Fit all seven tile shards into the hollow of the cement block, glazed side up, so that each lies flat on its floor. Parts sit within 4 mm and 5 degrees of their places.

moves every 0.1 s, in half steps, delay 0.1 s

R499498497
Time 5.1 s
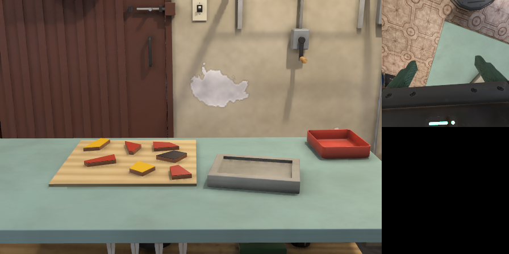C516 R619551467500600500408500461110e584456388

B501502499
B503507497
R497500498 B506515493
B509522490
B513529486
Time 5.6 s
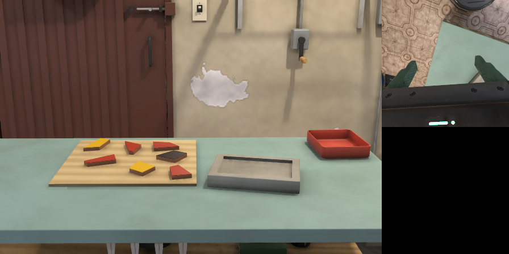C516 R616551466500600500407500462110e581457388

B516536483
B518542480
B520547478
B523552475
B525556473
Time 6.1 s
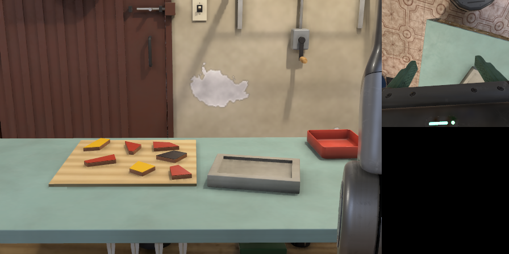C516 R600551464500600500405500469110e562457389

B526559472
B527561471
B528564470
B529564469
B529564469
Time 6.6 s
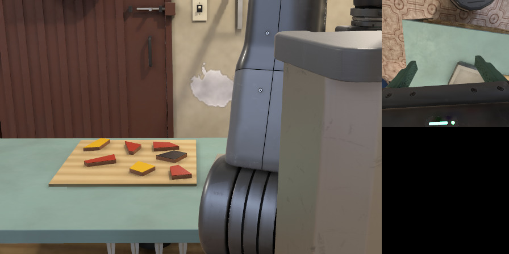C516 R576551464500600499402500480110e531457393

B528563470
B527561471
B526559472
B525555473
B523551475
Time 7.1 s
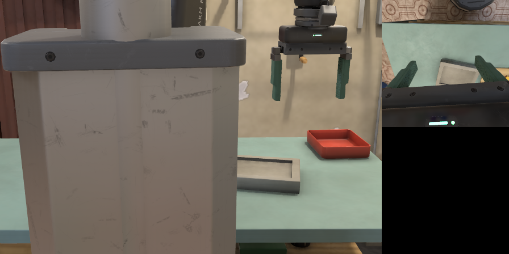C516 R555551465500600499400500490110e499457401

B521547478
B518541481
B515535483
B512529486
B509522490
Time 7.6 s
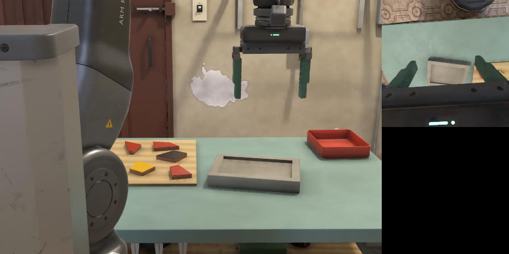C516 R536551468500600499400500499110e477457409

B506515493
B503507496
hold
hold
hold
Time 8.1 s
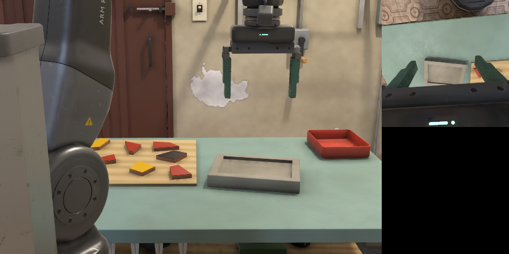C516 R533551469500600499400500501110e471457411

hold
R497500501
R497506508
R497514519
R498522532
R496528543
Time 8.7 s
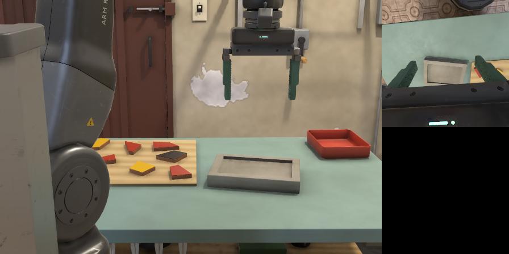C516 R533553471500600500400500501110e472457413

R497536553
R499544561
R497548567
R496548569
R496546566
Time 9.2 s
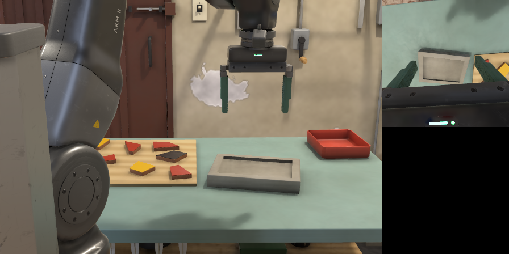C516 R533564486500600499400500501110e477462427

R497546564
R498546565
R499546564
R498540556
R497532546
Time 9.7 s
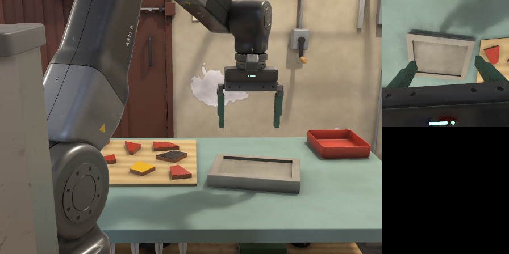C516 R532577505500600499400500501110e482472443

R497522531
R498516522
R497508512
hold
hold
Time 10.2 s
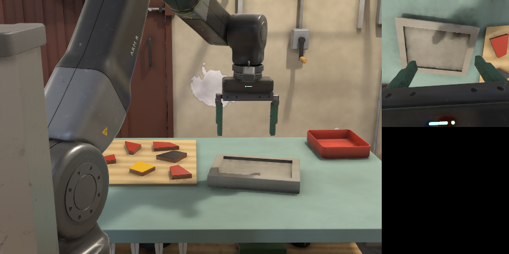C516 R532583514500600499400500501110e484478451

hold
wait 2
R498496496
hold
R498496496
hold
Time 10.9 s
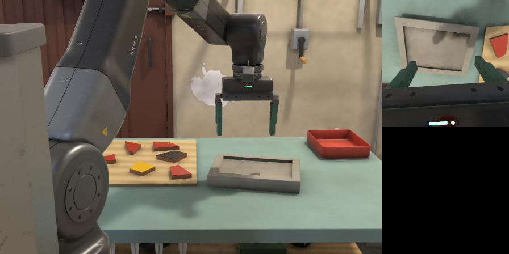C516 R532583514500600499400500501110e484477451

hold
R488498504501498498500
R478498512501492498500
R468498520500486500500
R460500524500482500500
R456500528500476500500
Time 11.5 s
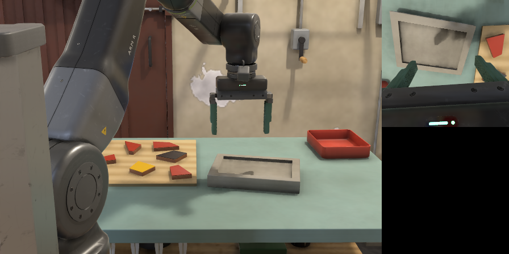C516 R528583516500600500400500495110e482477452

R453498529500472500500
R454498527500470500500
R457498527500470500500
R460498524500470500500
R462498523500470500500
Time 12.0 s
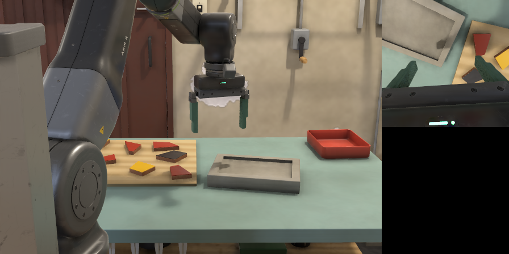C516 R516583524501600499405500469110e476479455

R462498523500470500500
R462500526500470500500
R462500526500468500500
R462500526500468500500
R460500524502470501500
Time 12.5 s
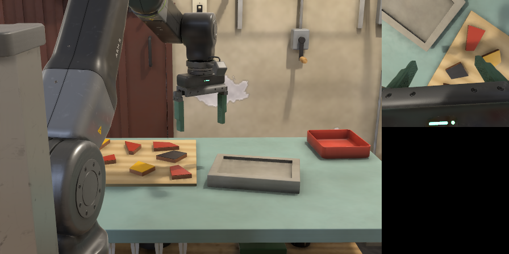C516 R506583532501600499418500443110e471480459

R459500526502470501500
R456500528500470500500
R454500530500472500500
R457498530500474500500
R459496526500478500500
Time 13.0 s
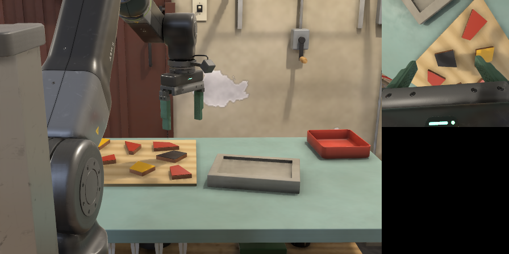C516 R495584540501600499438500422110e466483463

R467498522503486499500
R477500514502490501500
R487498506
R494498501
hold
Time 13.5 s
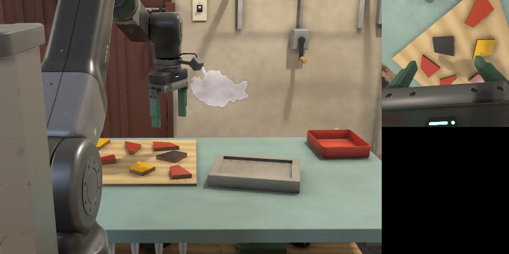C516 R487584545501600500448500414110e462485465

hold
R501506498500500500464
R502514497
R503524495
R502532497
R504540498501502498500
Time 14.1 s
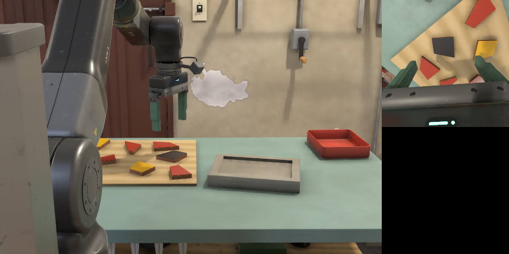C516 R487587545500600500449500414105e462486466

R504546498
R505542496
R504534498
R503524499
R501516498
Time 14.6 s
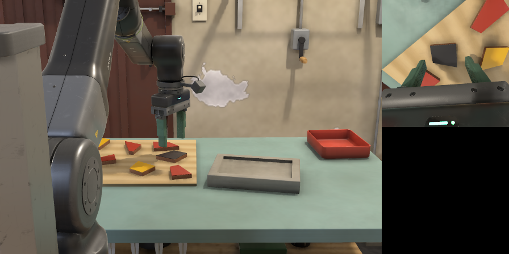C516 R489598545501600500448501415074e463491470

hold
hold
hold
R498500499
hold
